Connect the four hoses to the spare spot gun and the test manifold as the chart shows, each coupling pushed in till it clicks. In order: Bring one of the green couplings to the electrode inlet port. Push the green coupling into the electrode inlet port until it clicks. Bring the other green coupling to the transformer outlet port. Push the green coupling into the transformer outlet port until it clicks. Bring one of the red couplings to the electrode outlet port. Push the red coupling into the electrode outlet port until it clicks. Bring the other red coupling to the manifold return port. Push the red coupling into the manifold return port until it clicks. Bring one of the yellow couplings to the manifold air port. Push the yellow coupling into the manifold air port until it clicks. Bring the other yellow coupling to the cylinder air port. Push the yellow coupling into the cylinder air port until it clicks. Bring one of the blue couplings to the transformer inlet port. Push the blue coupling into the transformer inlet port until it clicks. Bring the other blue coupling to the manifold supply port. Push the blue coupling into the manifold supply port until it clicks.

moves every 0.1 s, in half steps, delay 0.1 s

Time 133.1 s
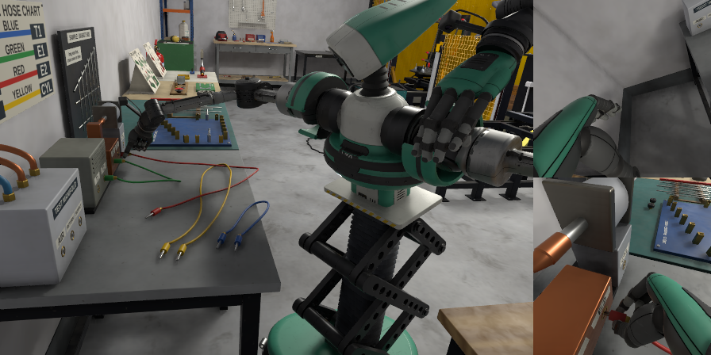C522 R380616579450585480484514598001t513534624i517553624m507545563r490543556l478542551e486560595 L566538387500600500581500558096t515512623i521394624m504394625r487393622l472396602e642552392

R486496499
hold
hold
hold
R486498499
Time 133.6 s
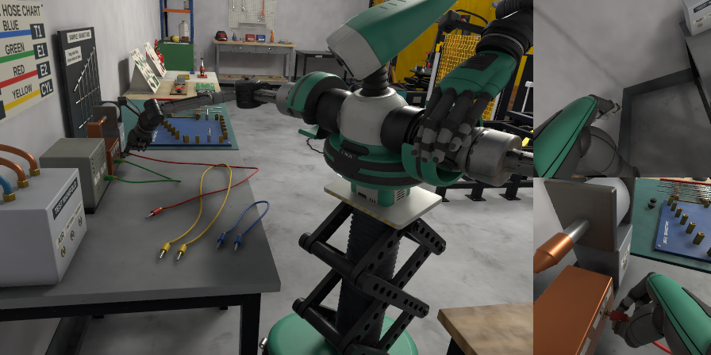C522 R380616578450585480484514598001t513534624i517553624m507545563r490543556l478542551e486560595 L565538387500600500581500558096t515512623i521394624m504394625r487393622l472396602e642552392

R483498499
Rt512523491
R487496501
R487494501
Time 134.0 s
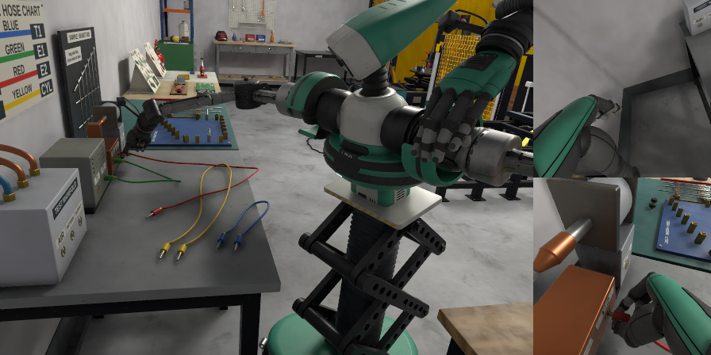C522 R379616578451585480484514598001t514534624i516554625m507545563r490543556l478542551e485561594 L565538387500600500581500558096t515512623i521394624m504394625r487393622l472396602e642552392

R487492501
R486492502
R484492500t512524490i503484493
hold
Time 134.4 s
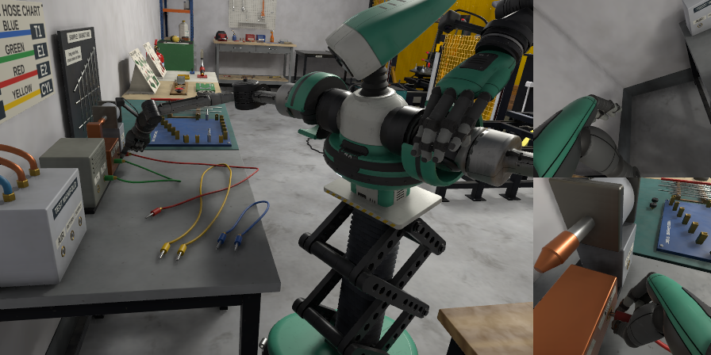C522 R378617578451585480484514598001t514533624i517553624m507545563r490543556l478542551e484561594 L565538387500600500581500558096t515512623i521394624m504394625r487393622l472396602e642552392

R487490501
Rt503521492i504481491
hold
hold
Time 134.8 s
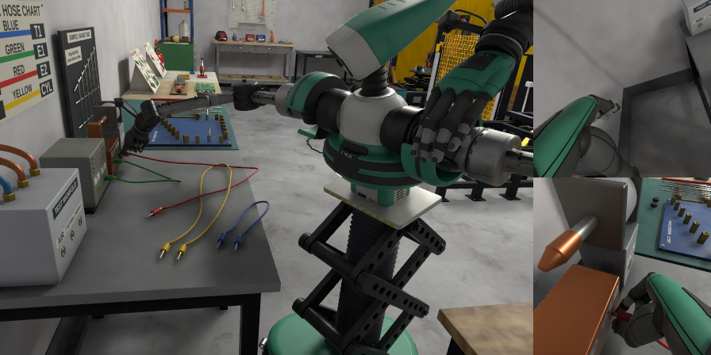C522 R377617578451585480484514598000t514534623i516553625m507545563r490543556l478542551e484562593 L565538387500600500581500558096t515512623i521394624m504394625r487393622l472396602e642552392

hold
R500494503500500500500t505516495i503485494
R501490504499500501500t502505499i501495498
R500488506t500499500i500501500
Rt499499500i499501500
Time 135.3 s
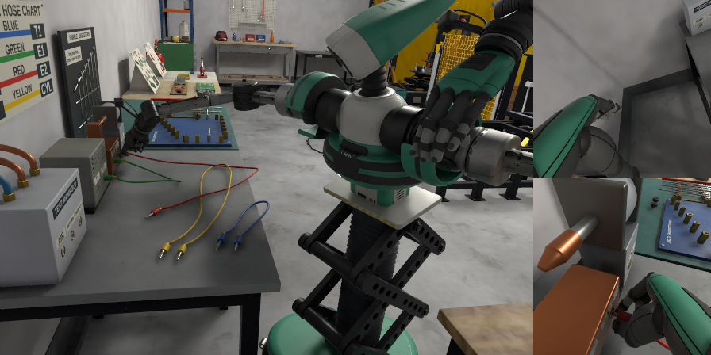C522 R377617578451585480484514598001t513534624i517554625m507545563r490543556l478542551e484561593 L565538387500600500581500558096t515512623i521394624m504394625r487393622l472396602e642552392

Rt500500499i500501499
Rt501500499i500501499
Rt502498499i499506499m500500502r500499501l500499501
Rt503498500i499508500m500501504r500499502l500500503
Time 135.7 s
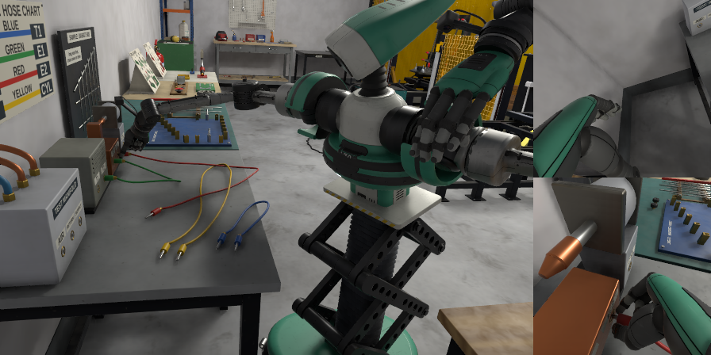C522 R377616578450584479484514598007t511529624i516557625m507545563r490543556l478542551e484561594 L565538387500600500581500558096t515512623i521394624m504394625r487393622l472396602e642552392

Rt504499500i499507501m500499506r500498506l500500504
R506500500t503500501i499503501m500496505r500499504l500499503
R514500501t502502501m499498507r500499507l501498506
R523500501t500504500i500498500l501498504
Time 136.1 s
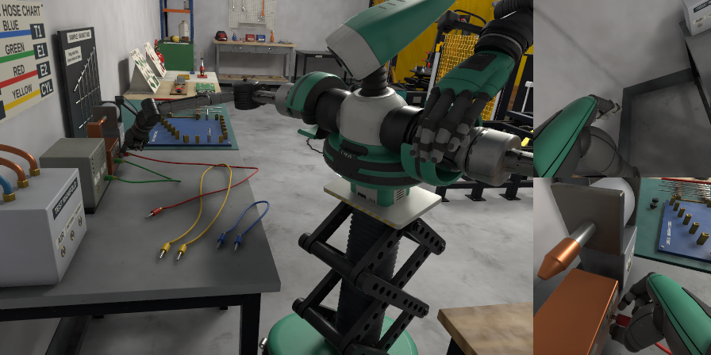C522 R377615578450584479484514598013t515527624i515565625m507544569r490541561l478541555e485561594 L565538387500600500581500558096t515512623i521394624m504394625r487393622l472396602e642552392

R527500503501500501500t500510498i501491498m500501501r500500501l501499501
R528500502t499503499i500498499m500501501r500500501l500500501
R525502502t500507498i501495498m500500499r500500499l500500499
R518502503t499499500i499504501m500500502r500500502l500500501
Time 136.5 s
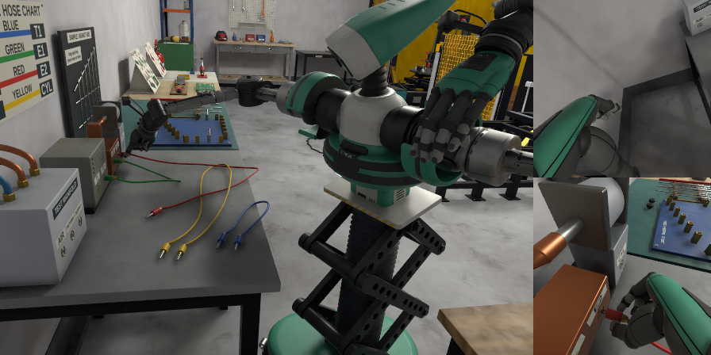C522 R383615578449584480484514598005t516531624i516560624m506543573r490540564l479539558e488558598 L565538387500600500581500558096t515512623i521394624m504394625r487393622l472396602e642552392

R511500501t500501500i500501501m500500501r500500501
R506498500t500505499i500496499m500500499r500500499l500500499
Rt500498501i500501501m500500501r500500501l500500501
Rm500500501r500500501
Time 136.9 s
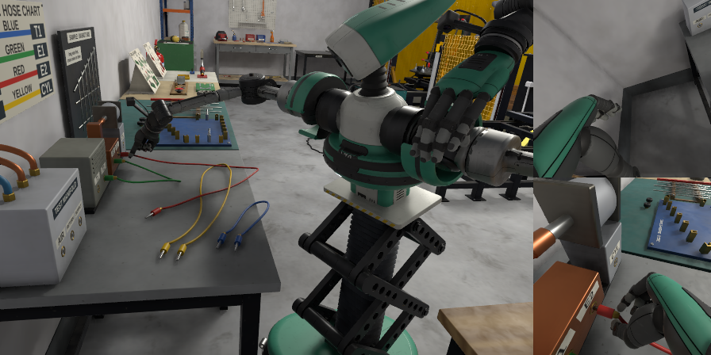C522 R386616579449584480484514598003t515533623i516560624m506543573r490540565l478539559e490557599 L565538387500600500581500558096t515512623i521394624m504394625r487393622l472396602e642552392

hold
hold
Rt500504500i500495500
Rt500506500i500494500
Ri501493500
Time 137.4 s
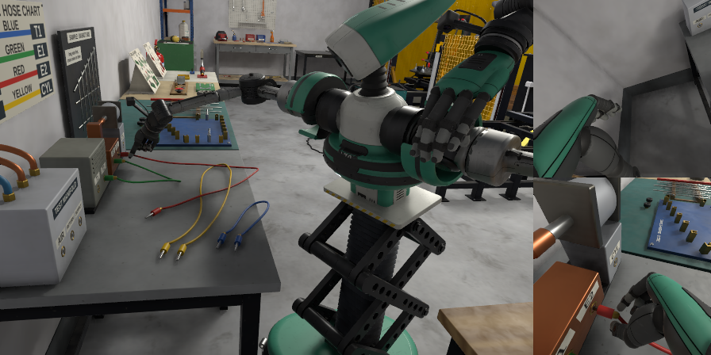C522 R385616579450584480484514598007t515531624i516563626m506543574r490540566l478539560e490557599 L565538387500600500581500558096t515512623i521394624m504394625r487393622l472396602e642552392

Rt500505500i501493500
Rt500502499i500496499
Rt501509498i502490497m500500499r500500499l501500499
Rt501513496i502486495m500500497r500500497l501500497
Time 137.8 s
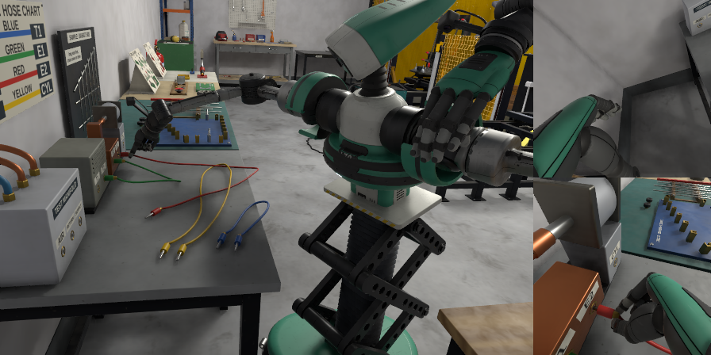C522 R386616579450584480484514598000t515534625i516556627m506543574r490540566l478539560e490557599 L565538387500600500581500558096t515512623i521394624m504394625r487393622l472396602e642552392

R500500500
Rt501514496i502486495m500500497r500500497l501500497
Ri503485495m500500497r500500497l501500497
Rm500500497r500500497
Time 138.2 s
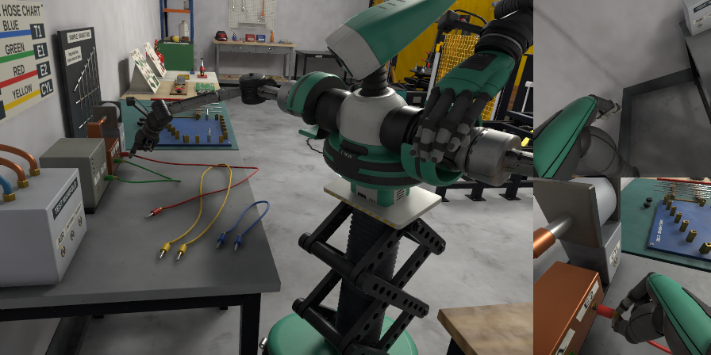C522 R386616579450584480484514598000t515536625i516555626m506543571r490540563l479539557e490557599 L565538387500600500581500558096t515512623i521394624m504394625r487393622l472396602e642552392

Rt502515495i503484494m500500497r500500497l500500498
Rt502517494i503482493m500500497r500500497l500500498
R496500498t502523491i503476489m500500497l500501498
R487498498t503528488i503471485m500500497r500501498
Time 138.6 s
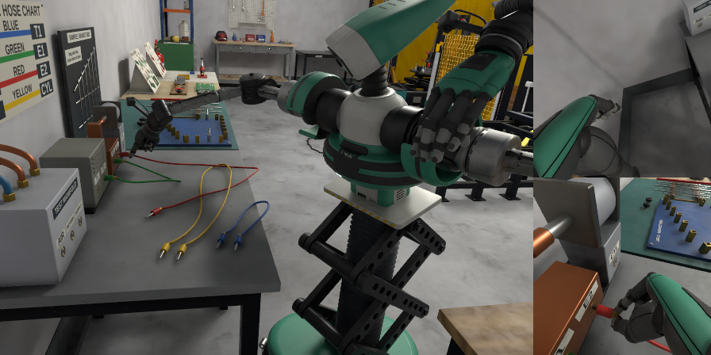C522 R386616579450584480484514598000t516536625i520555627m506544567r490540559l479539553e490557599 L565538387500600500581500558096t515512623i521394624m504394625r487393622l472396602e642552392

R483498496t503529488i502470485l500501499
R486498496m500501498l500501499
R487498498t505528488r499501499l500501499
R486500499m500501499
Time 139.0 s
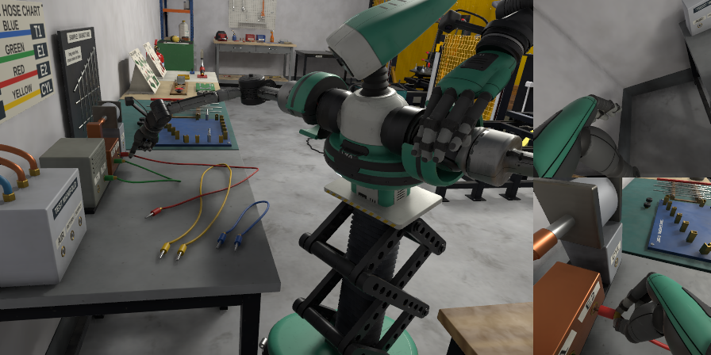C522 R385616579450584480484514598000t512537624i516555626m506544564r490541557l479541552e489557598 L566538387500600500582500558096t515512623i521394624m504394625r487393622l472396602e642552392

R485500498
R485500498r500501499
R485500498
R485500498
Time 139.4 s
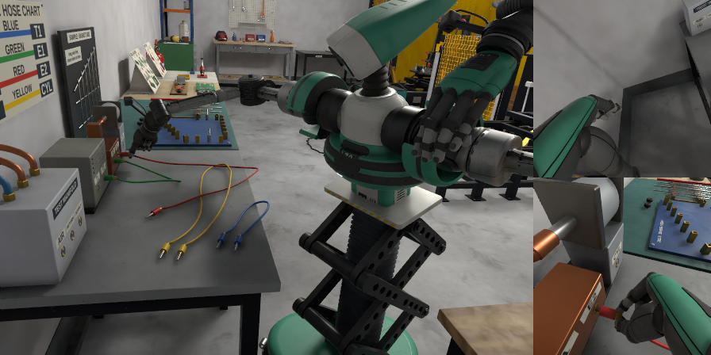C522 R384616579450584480485514598000t510537624i516555626m506545563r490542557l478541551e488558598 L566538387500600500582500558096t515512623i521394624m504394625r487393622l472396602e642552392

R483500496
R483500496
R483500496
R483500496
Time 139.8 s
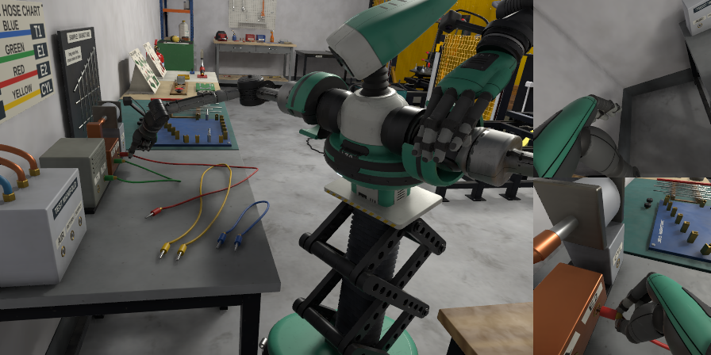C522 R384616579450585481485514598000t509537624i516555626m506545563r490542556l478541551e488558597 L566538387500600500581500558096t515512623i521394624m504394625r487393622l472396602e642552392

R483500496
R483500496
R483500496
hold
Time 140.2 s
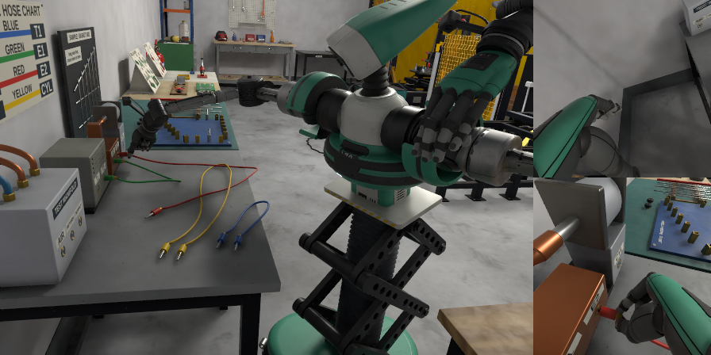C522 R383616579450585481485513598000t509537624i516555626m506545563r490542556l478541551e488559597 L566538387500600500581500558096t515512623i521394624m504394625r487393622l472396602e642552392

R485500498
hold
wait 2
R483500496
hold
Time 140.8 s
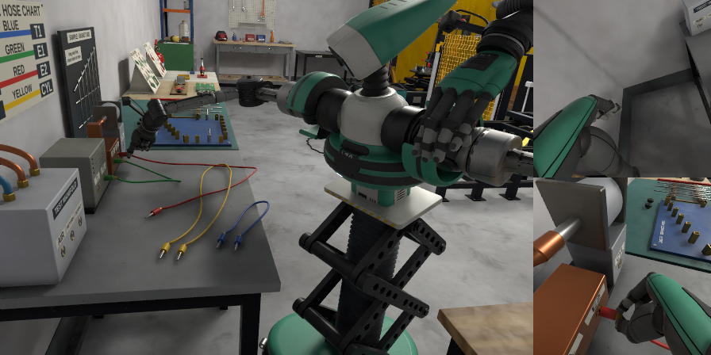C522 R383616579450585481485513598000t509537624i516555626m506545563r490542556l478541551e487559597 L566538387500600500581500558096t515512623i521394624m504394625r487393622l472396602e642552392

R483500496
R483500496
R482500495
hold
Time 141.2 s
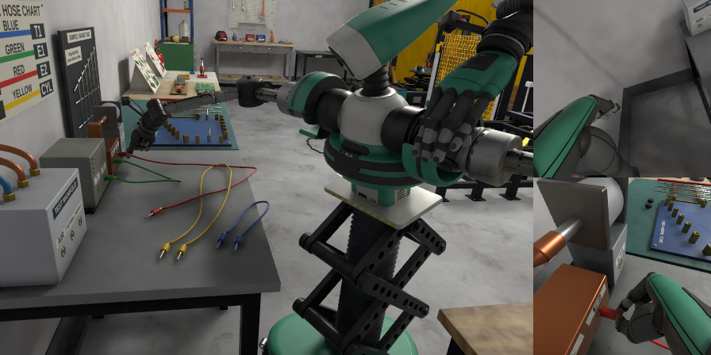C522 R382616578450585481485513598000t509537624i516554626m506545563r490542556l478541551e487559596 L566538387500600500581500558096t515512623i521394624m504394625r487393622l472396602e642552392

R483500496
hold
R483500496
hold
R483500496
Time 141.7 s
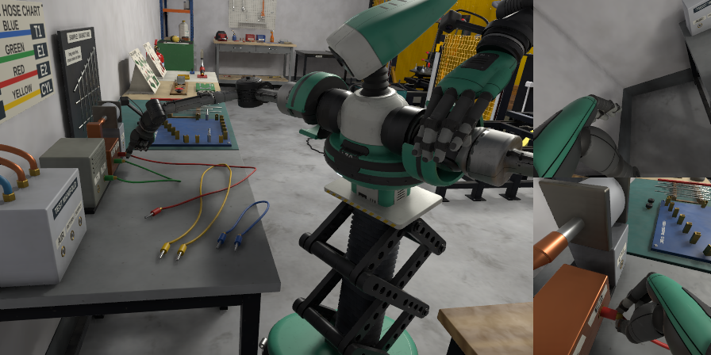C522 R382616578450585481485513598000t508537624i516554626m506545563r490542556l478541551e486560596 L566538387500600500581500558096t515512623i521394624m504394625r487393622l472396602e642552392

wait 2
R486500496
R492500497
R500500497
R507500499
R511500501
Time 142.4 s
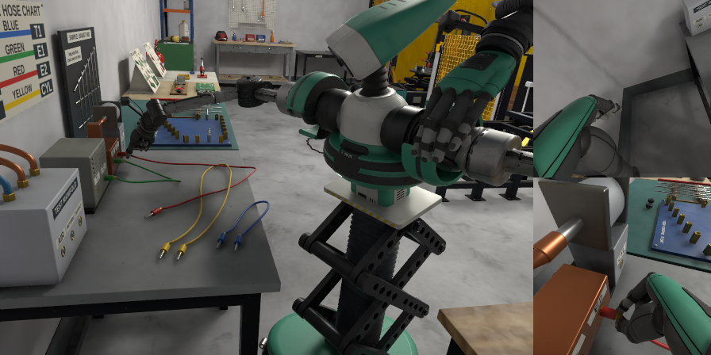C522 R382616578450584481485513598000t509538624i516554626m506545563r490542556l478541551e487559597 L565538387500600500581500558096t515512623i521394624m504394625r487393622l472396602e642552392

R511500501
R511498501
R508498501
R506498500
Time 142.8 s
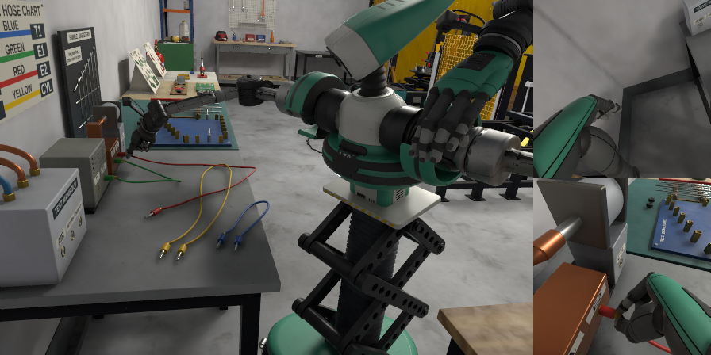C522 R382616578449584480484514598000t511538624i516554626m506545563r490542556l478541551e488558598 L565538387500600500581500558096t515512623i521394624m504394625r487393622l472396602e642552392

R506498500
hold
R506498500
R504498502
hold
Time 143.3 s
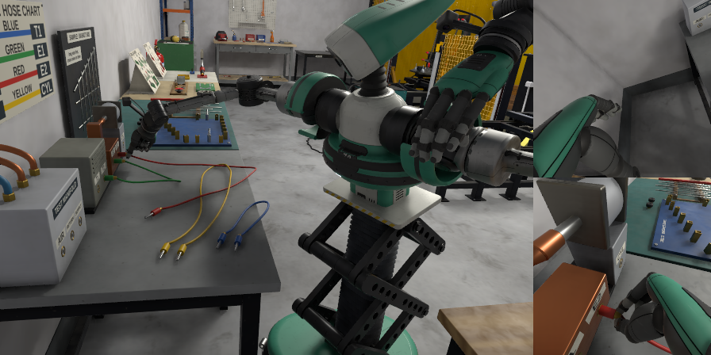C522 R382616578449584480484514598000t511538624i516554626m506545563r490542556l478541551e488558597 L565538387500600500581500558096t515512623i521394624m504394625r487393622l472396602e642552392

hold
hold
R503498500
hold
hold
hold
R500498500
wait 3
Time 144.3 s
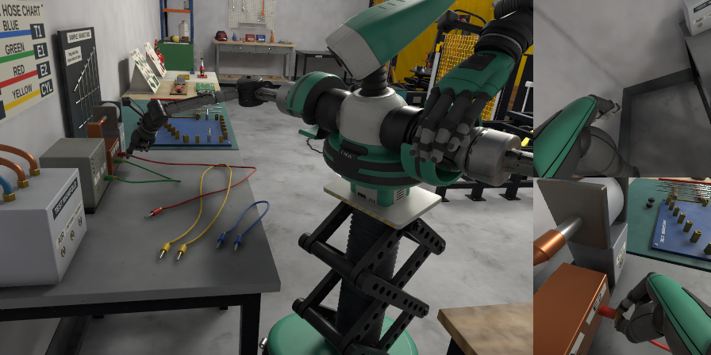C522 R382616578450584480484514598000t510538624i516554626m506545563r490542556l478542551e488559597 L565538387500600500581500558096t515512623i521394624m504394625r487393622l472396602e642552392

Rr500501499l500501499
Rt507521492i504478490m500500501r500500501l500500501
Rt505506497i501495496m500500502r500500504
Rt505493500i499509499m500499506r500498508l501498505
Rt504490500i499511499m500499506r500499505l501498507
R501498501t503490501i499512500
Rt501494501i499506501m500500502r500500502l500499504
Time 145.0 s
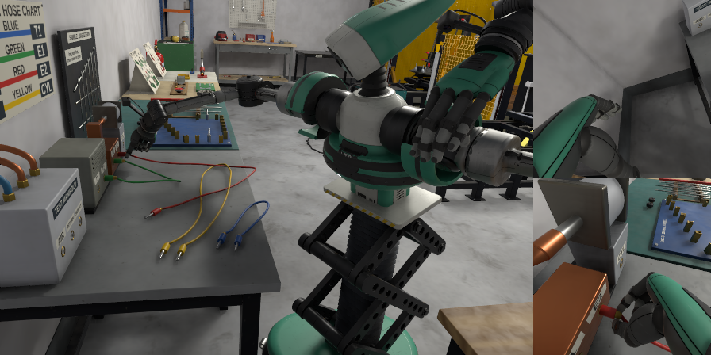C522 R382616578450584480484514598005t515532624i516561625m506544569r490541563l479540556e488559597 L565538387500600500581500558096t515512623i521394624m504394625r487393622l472396602e642552392

Rt500499500m500500502
Ri500499500m500500502r500500502
Rm500500502
Rm500500502r500499501
Rm500500502
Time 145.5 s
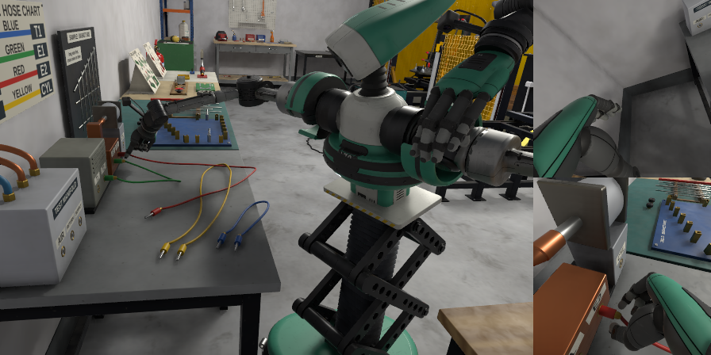C522 R382616578450584480484514598012t515528624i515566625m507544572r490541565l479539560e488558597 L565538387500600500581500558096t515512623i521394624m504394625r487393622l472396602e642552392

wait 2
R508484501 L503504500
R517466501 L508510501
R525452502500498500500 L513516499
R534448502500496500500 L516520500
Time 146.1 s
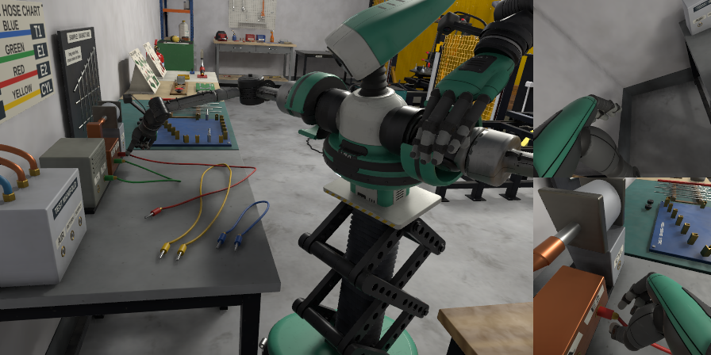C522 R383614578450584480484514598012t515528624i515566625m507544574r490540566l479539560e489557599 L565539387500600500581500558096t515512623i521394624m504394625r487393622l472396602e643552393

R540458494504488499500 L517522501
R541470483506480498500 L517522501
R546480465507476496500 L518522500
R551486449507474496500t500499500 L518522500
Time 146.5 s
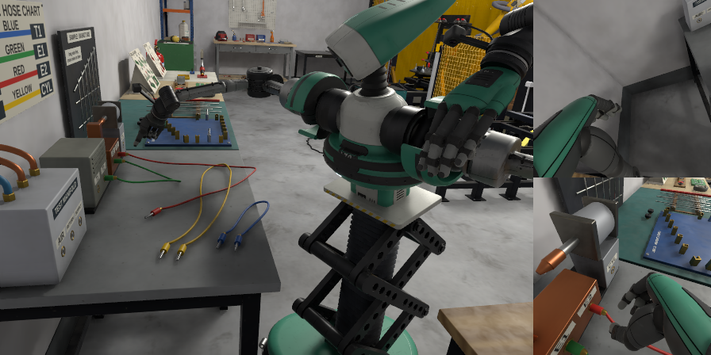C522 R392603577452585478476511596012t515528624i515566625m507544574r490540566l479539560e496551603 L569544387500600500581500558096t515512623i521394624m504394625r487393622l472396602e648556396

R553488437509474498500 L518522500
R552490432509474498500 L518522500
R549492432507474496500 L517522501
R546496435507474496500 L514524501
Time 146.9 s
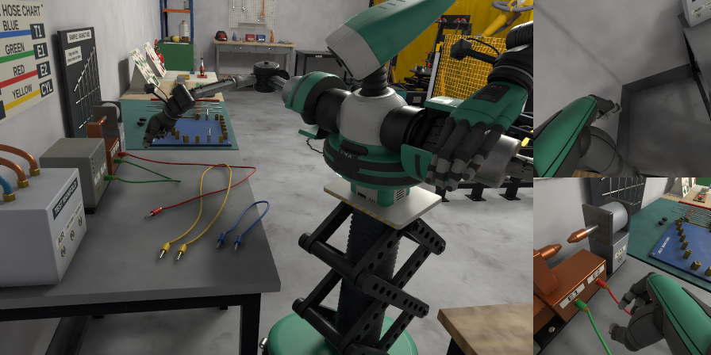C522 R404601564458587475458505591013t515527624i515566625m507544574r490540566l479539560e501546606 L573549387500600500581500558096t515512623i521394624m504394625r487393622l472396602e653560401

R542498436506476498500 L515524502
R539498436506476498500 L518522503
R538500437506478498500 L518522503
R539502439506478498500 L517522501e514524522
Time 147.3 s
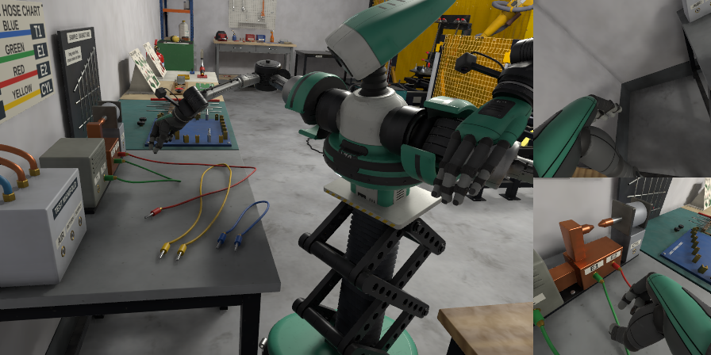C522 R414600550464589472442502581013t515527624i515566625m507544574r490540566l479539560e502546606 L577554388500600500581500558096t515512623i521394624m504394625r487393622l472396602e657564406

R536504438506478498500 L517522501
R536504438507478496500 L517522501
R535504437509478498500 L517522501
R534502435507478499500 L517524501
